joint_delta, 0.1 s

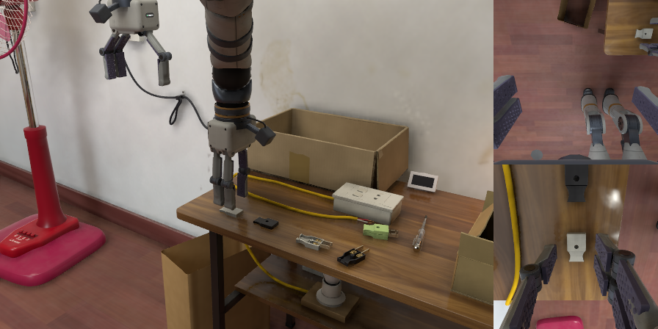R joints 119 -18 19 46 -25 -47 -54, 511 -6 544, 0 0 -100, -100 1 0, 44. L joints 164 5 13 96 -18 -43 20, 468 181 742, 0 0 -100, 0 -100 0, 120. Torso joints 337. Camera -112 -482 910, 76 54 -37, 58 -81 0

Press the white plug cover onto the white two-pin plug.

R501501500502500502500500 L499499500499500500501500
